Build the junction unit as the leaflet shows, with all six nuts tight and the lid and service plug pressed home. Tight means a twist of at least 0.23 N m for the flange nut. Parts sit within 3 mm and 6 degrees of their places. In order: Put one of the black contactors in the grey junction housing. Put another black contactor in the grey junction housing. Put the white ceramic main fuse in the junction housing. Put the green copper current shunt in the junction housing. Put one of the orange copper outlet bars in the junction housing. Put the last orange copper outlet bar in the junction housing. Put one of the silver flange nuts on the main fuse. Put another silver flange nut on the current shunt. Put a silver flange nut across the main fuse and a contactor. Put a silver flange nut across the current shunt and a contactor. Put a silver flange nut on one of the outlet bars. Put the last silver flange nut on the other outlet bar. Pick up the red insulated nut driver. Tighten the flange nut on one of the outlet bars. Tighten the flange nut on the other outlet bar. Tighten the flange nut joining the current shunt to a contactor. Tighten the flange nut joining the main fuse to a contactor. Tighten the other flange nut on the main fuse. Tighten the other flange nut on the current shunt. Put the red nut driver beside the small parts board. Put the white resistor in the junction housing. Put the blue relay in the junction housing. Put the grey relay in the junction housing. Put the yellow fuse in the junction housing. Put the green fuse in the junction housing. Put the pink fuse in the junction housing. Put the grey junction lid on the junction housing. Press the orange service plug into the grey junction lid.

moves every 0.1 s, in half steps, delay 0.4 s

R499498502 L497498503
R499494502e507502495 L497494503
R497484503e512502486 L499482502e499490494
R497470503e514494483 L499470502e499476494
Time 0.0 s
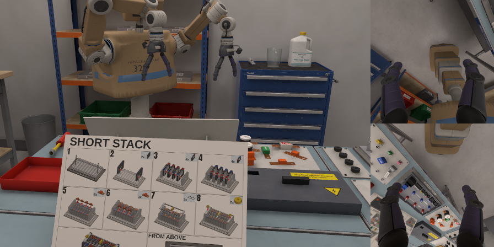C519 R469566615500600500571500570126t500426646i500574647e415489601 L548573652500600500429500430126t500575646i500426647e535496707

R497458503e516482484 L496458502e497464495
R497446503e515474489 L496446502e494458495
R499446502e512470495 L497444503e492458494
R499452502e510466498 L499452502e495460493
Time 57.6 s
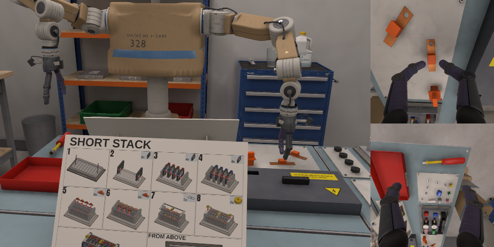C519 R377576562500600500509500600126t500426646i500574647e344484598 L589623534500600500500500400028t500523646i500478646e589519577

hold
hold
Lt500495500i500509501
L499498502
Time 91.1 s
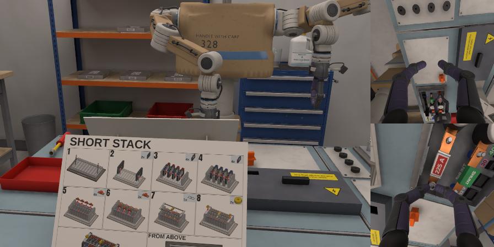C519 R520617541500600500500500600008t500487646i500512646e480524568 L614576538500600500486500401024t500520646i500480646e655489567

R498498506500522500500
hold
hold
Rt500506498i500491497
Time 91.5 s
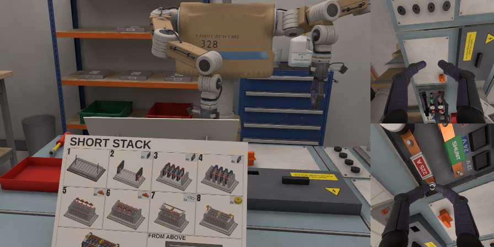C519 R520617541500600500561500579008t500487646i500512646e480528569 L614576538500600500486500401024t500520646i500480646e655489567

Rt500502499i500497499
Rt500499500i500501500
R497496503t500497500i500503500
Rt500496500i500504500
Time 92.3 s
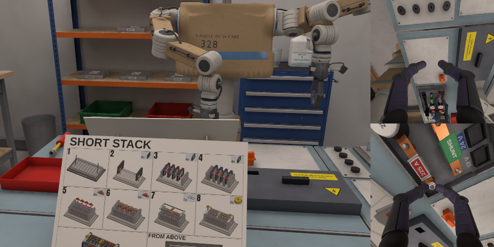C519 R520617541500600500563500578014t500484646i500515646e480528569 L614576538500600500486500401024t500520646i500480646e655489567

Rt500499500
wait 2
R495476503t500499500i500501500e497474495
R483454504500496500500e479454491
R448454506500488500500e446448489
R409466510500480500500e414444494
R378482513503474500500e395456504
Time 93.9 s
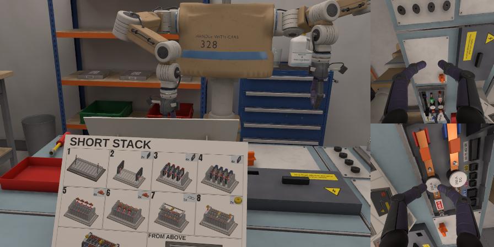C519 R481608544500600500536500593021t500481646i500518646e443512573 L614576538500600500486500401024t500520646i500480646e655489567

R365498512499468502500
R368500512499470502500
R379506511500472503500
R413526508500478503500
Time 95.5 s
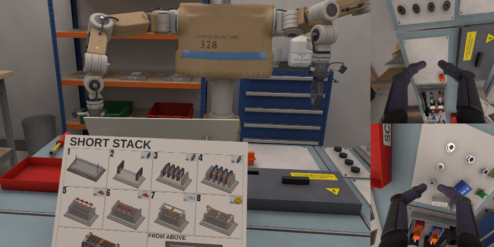C519 R417620550500600500485500599021t500481646i500519646e416516594 L613576538500600500486500401024t500520646i500480646e655489567

hold
R503496503
hold
R503496503
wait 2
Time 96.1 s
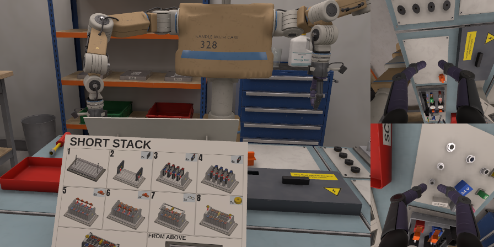C519 R417620550500600500485500599021t500481646i500519646e416516594 L613576538500600500486500401024t500520646i500480646e655489567

R503512503500490500500
R505526504500480500500
R503532503500482500500
R503532503500488500500
R503520503
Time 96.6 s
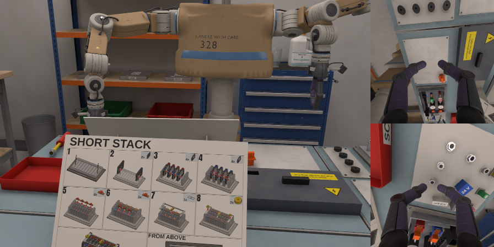C519 R417621550500600500484500599021t500481646i500519646e417517593 L613576538500600500486500401024t500520646i500480646e655489567

hold
hold
hold
R500498503t500505500i500495500
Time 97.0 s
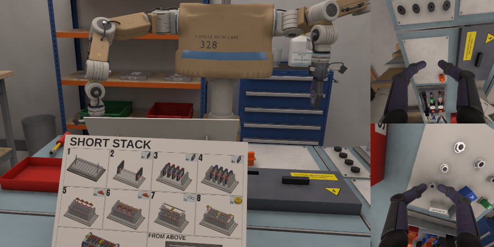C519 R418627550500600501473499596021t500481646i500519646e419520592 L613576538500600500486500401024t500520646i500480646e655489567

hold
hold
Rt500505500i500495500
Ri500495500
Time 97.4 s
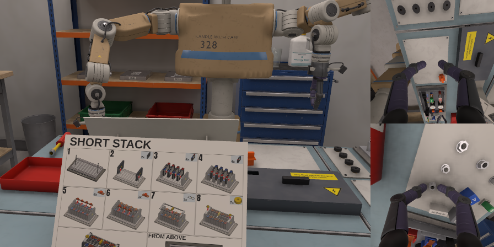C519 R418628550500600500473500596020t500482646i500518646e419521591 L613576538500600500486500401024t500520646i500480646e655489567

R500494503t500501499i500497499
R502476504t500504498i500493497
R503452503t500507496i500488494
R516424503t500508497
R535410505500498500500t500509497
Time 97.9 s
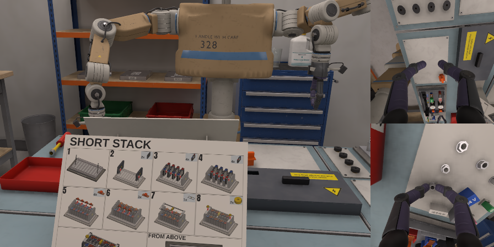C519 R418628550500600500473500596010t500487646i500513647e419521591 L613576538500600500486500401024t500520646i500480646e655489567

R575434507500496500500i500489496
R612470513503494500500
R630490512503492500500
R633496512501492498500
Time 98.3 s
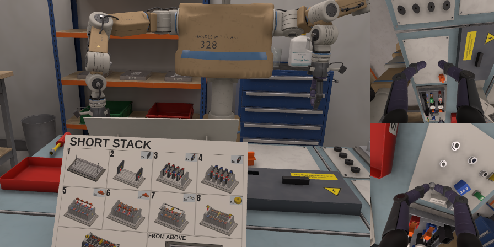C519 R421614550500600499472501596008t500487645i500512646e415512595 L613576538500600500486500401024t500520646i500480646e655489567

R635498513501494498500
R636498515501494498500
R636498515500492500500
R632498514500492500500e587504445
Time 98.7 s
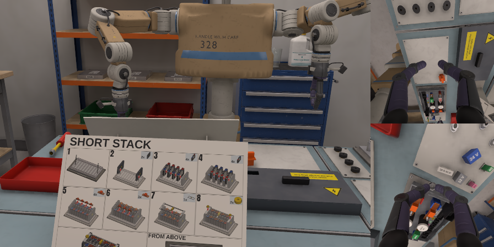C519 R447610552500600500467500594008t500488646i500513646e421511589 L613576538500600500486500401024t500520646i500480646e655489567

R632498514501492498500
R630498512501494498500
R632498514500494497500
R632496514498492499500
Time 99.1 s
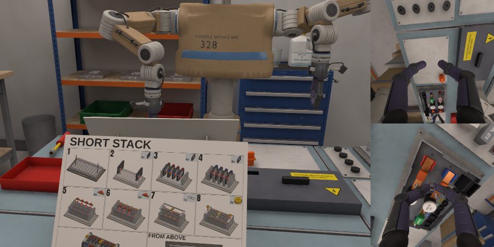C519 R476610554499600500462500593008t500488646i500513646e437513576 L613576538500600500486500401024t500520646i500480646e655489567

R620496512498492499500
R606500510498494499500
R570512509498496499500
R535522505
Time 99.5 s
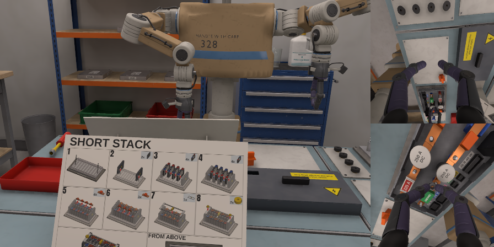C519 R505610556500600500457500590008t500488646i500513646e460515568 L614576538500600500486500401024t500520646i500480646e655489567

R510516503
hold
hold
R499498502
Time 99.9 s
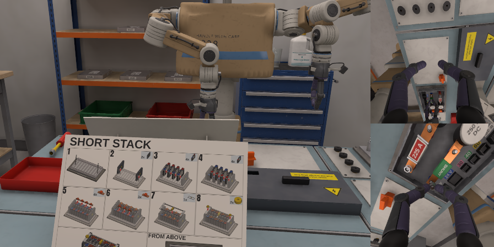C519 R521613557500600500455500589008t500488646i500513646e475519567 L614576538500600500486500401024t500520646i500480646e655489566

hold
hold
hold
hold
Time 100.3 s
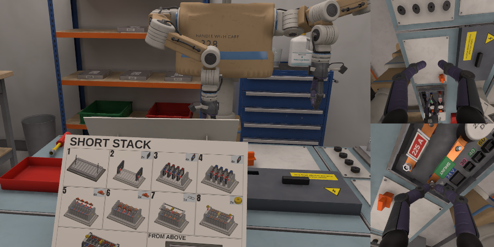C519 R522614557500600500454500589008t500488646i500513646e476519567 L614576538500600500486500401024t500520646i500480646e655489567

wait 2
R497498503
R496500502502500501500
R496504502
R497508503
R500508503
R500506503
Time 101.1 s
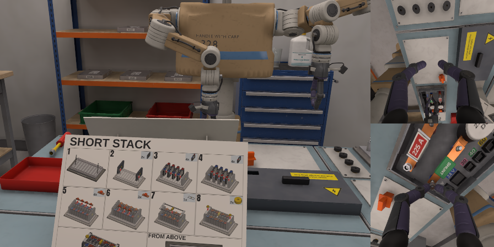C519 R522614557500600500454500589008t500488646i500513646e476519567 L614576538500600500486500401024t500520646i500480646e655489567

R497504503
R497502503
R497500503
hold
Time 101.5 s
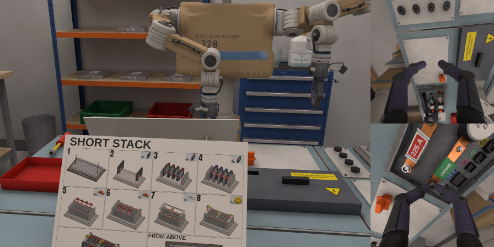C519 R522616557500600501455499589008t500488646i500513646e477521568 L614576538500600500486500401024t500520646i500480646e655489566

hold
hold
hold
hold
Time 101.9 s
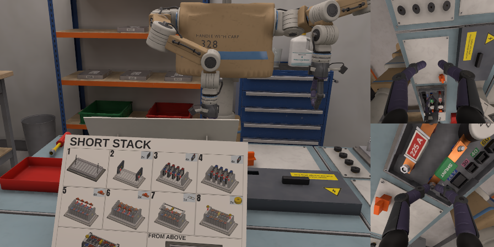C519 R521617557500600501454499589008t500488646i500513646e477521568 L614576538500600500486500401024t500520646i500480646e655489566

R496498502
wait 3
R497498503500538500500
R497498503500578500500
R497498503500600500500
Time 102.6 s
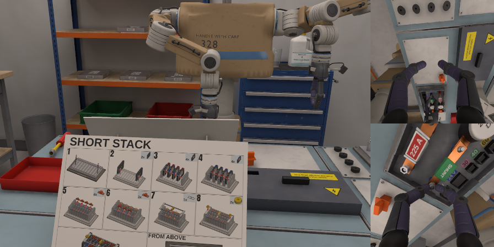C519 R521617557500600501454499589008t500488646i500513646e476521568 L614576538500600500486500401024t500520646i500480646e655489566

R497498503499606502500e502506501
R497498503499608502500
R499496502500600500500e500498500
R497498503500560500500e504490498
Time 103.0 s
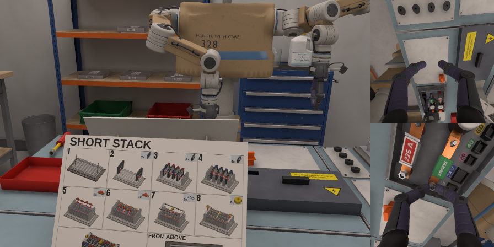C519 R521617557500600501490499599008t500488646i500513646e475525568 L614576538500600500486500401024t500520646i500480646e655489567

R497498503500522500500
R497498503500504500500
hold
hold
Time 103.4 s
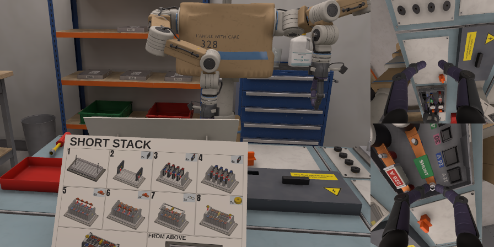C519 R521617557500600501559500581008t500488646i500513646e475524568 L614576538500600500486500401024t500520646i500480646e655489567

Rt500505498i500490496
Rt500502499i500497499
Rt500499500i500501500
Rt500497500i500503500
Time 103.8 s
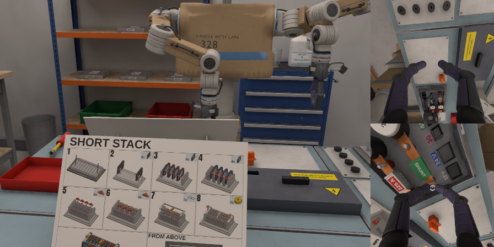C519 R521617557500600501563500578008t500488646i500513646e475524568 L614576538500600500486500401024t500520646i500480646e655489567

Rt500496500i500504500
hold
hold
Rt500498500
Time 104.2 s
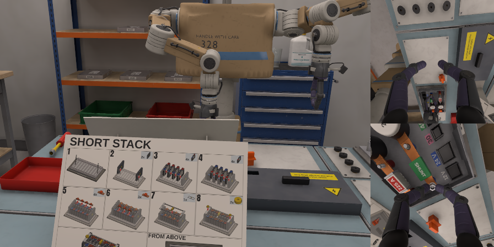C519 R521617557500600501563500578011t500487646i500514647e475524568 L614576538500600500486500401024t500520646i500480646e655489567

hold
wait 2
R496476502t500499500i500501500
R486454501e487460494
R449454502500496500500e455448494
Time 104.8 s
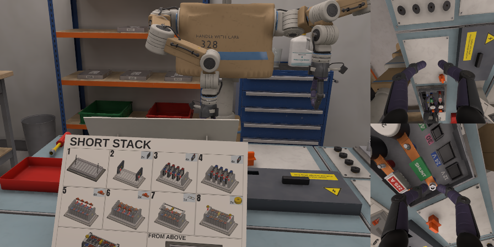C519 R521617557500600501563500578019t500482646i500517647e475524568 L614576538500600500486500401024t500520646i500480646e655489567

R411466501500492500500e419458500
R383482499501490498500
R369492498501490498500
R369496495500490500500
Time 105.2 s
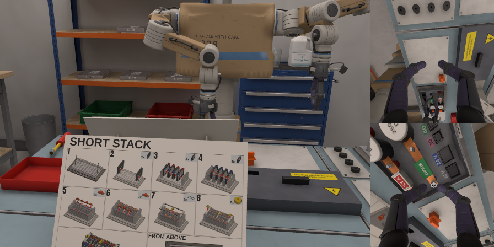C519 R517611557499600500562500579021t500481646i500518647e470517567 L614576538500600500486500401024t500520646i500480646e655489567

R368498496502490501500
R369498498502490501500
R368498496500490500500
R366498495500488500500
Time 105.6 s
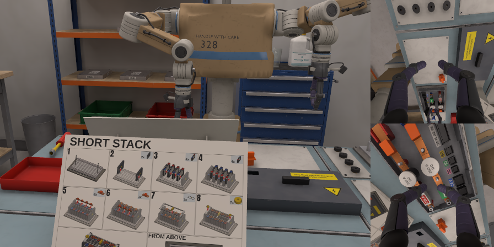C519 R490608556501600500556500583021t500481646i500518647e446513572 L613576538500600500486500401024t500520646i500480646e655489567

R365498497499488502500
R368498496499490502500
R368498496499490502500
R370496496499488502500
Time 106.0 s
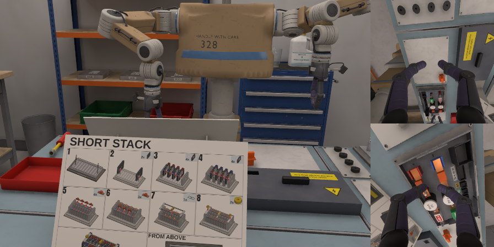C519 R461608555501600501549499587021t500481646i500518647e426511584 L613576538500600500486500401024t500520646i500480646e655489567

R370498496499488502500
R373502496499490502500e485496518
R383508496500490503500e496508502
R414524496500492503500e506526492
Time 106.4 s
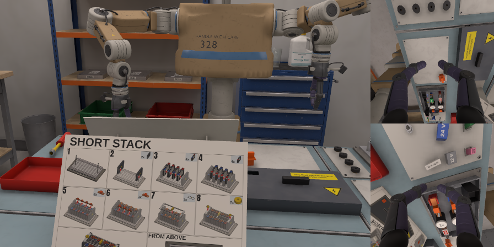C519 R433608554501600500542500591021t500481646i500518647e414510596 L613576538500600500486500401024t500520646i500480646e655489567

R452542499e512542489
R479542501499498502500
R496532502
R503520503
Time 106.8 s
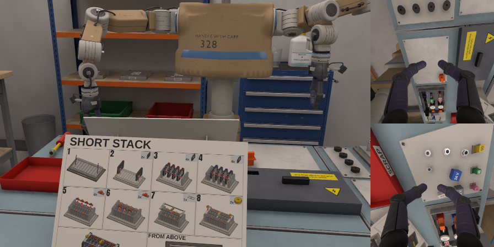C519 R408612553501600501535499594021t500481646i500518647e412512599 L613576538500600500486500401024t500520646i500480646e655489567

R504510501
R503504503
R503500503
hold
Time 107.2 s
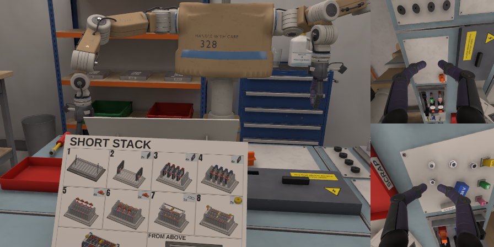C519 R405619553501600501535499594021t500481646i500518647e414518597 L613576538500600500486500401024t500520646i500480646e655489567

hold
hold
hold
R503496503
hold
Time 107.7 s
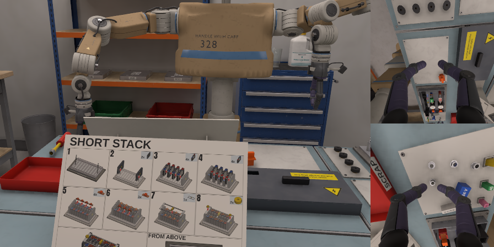C519 R406621553500600500535499594021t500481646i500518647e414519597 L613576538500600500486500401024t500520646i500480646e655489567

R503496503
R503496503
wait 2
R503504503499508502500
R503512503499516502500
R505518504500520500500
R505520504500522500500
R503522503498516499500
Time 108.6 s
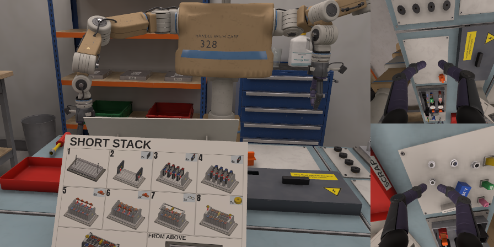C519 R406621553500600500535500594021t500481646i500518647e414519597 L613576538500600500486500401024t500520646i500480646e655489567

R503522503498508499500
R502514504
hold
hold
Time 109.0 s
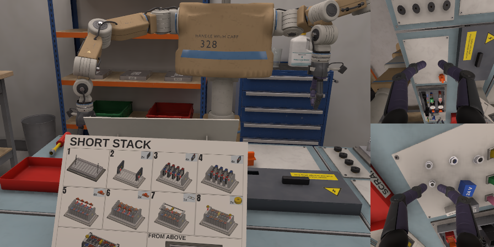C519 R406625553500600500548500588021t500481646i500518647e415522597 L613576538500600500486500401024t500520646i500480646e655489567

hold
Rt500504500i500495500
R502498501
Rt500504500i500495500
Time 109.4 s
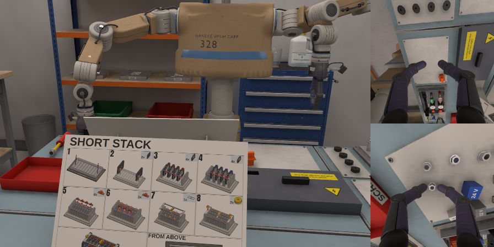C519 R407628553501600500551500586021t500481646i500518647e416524596 L613576538500600500486500401024t500520646i500480646e655489567

Rt500504500i500495500
Rt500504500i500495500
R500492503t500499500i500498500
R500474503t500503499i500495498
R505450504t500506497i500490495
